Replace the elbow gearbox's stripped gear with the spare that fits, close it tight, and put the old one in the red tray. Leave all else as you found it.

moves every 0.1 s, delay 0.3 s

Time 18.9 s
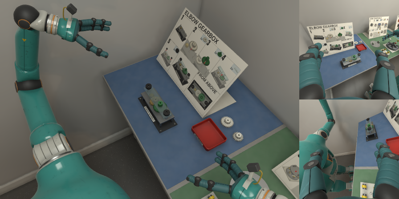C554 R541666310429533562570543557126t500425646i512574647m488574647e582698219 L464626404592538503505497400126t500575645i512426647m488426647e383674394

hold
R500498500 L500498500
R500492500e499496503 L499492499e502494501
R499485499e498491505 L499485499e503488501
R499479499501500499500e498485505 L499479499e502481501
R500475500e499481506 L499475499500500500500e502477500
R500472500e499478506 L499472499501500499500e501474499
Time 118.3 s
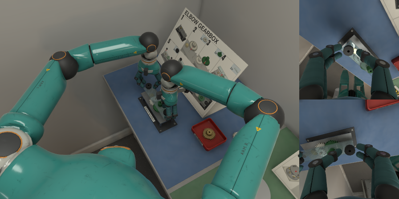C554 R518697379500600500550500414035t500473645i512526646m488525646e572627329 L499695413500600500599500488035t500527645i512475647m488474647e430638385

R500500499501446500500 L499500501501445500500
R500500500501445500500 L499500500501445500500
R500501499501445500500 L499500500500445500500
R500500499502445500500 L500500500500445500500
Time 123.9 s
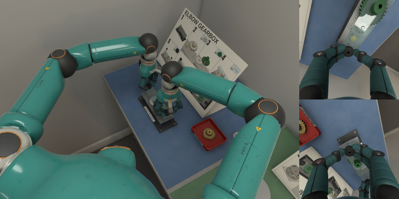C554 R518698378500600500401500512017t500482644i512515646m488517646e573626328 L498696413500600500431500428017t500517644i512484646m488482646e429636386

hold
Rt500514494i500489496m500489496 Lt500486494i500511496m500513495
Rt500505498i500496499m500496499 Lt500495499i500504499m500505499
R500500500500499500500t500499500i500501500m500501500 Lt500501500i500499500m500499500
R500499500t500498500i500502500m500502500 L500499500500499500500t500502500i500498500m500498500
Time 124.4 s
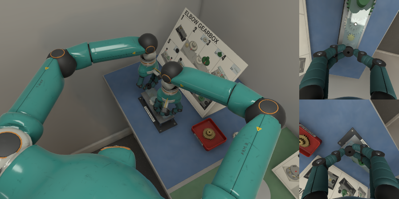C554 R518698378500600500402500522017t500482644i512515646m488517646e573626328 L498696413500600500424500435017t500518644i512484646m488482646e429636386

R501498500500498500500t500497500i500503500m500503500 L500499500500497500500t500503500i500497500m500497500
R500498501500492500500t500496500i500504500m500504500 L500498500500491500500t500504500i500496500m500496500
R500498501500482500500t500494500i500508500m500506500 L500497500500482500500t500506500i500492500m500494500
R500498500500466500500t500495501i500508500 L500498500500467500500i500494500
R500499500501453500500i500505500 L500500500500453500500
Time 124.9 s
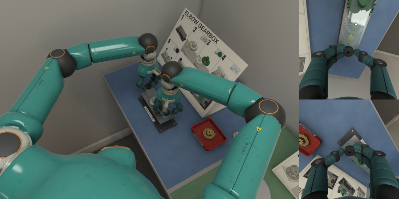C554 R519698378500600500402500519023t500479645i512518646m488520646e573626328 L498696413500600500426500433023t500521645i512481646m488479647e429635386

R500500501501447500500 L501501500500447500500
R500501501501445500500e499499501 L501500500500445500500e501506499
R499501500501445500500 L501500500500445500500
R499500500501446499500 L500501500501446500500
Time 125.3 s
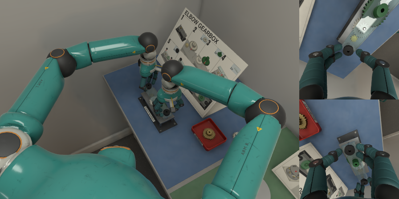C554 R518697378500600500406500465035t500474645i512526646m488525646e573627328 L498695413500600500472500404034t500526645i512475646m488474647e429636386

R499500500501445499500 L501501500501446501500
R499500501501445500500 L501500501500445500500
R499500500501446500500 L501499501500445500500
R499500500501445500500 L500500501501445500500
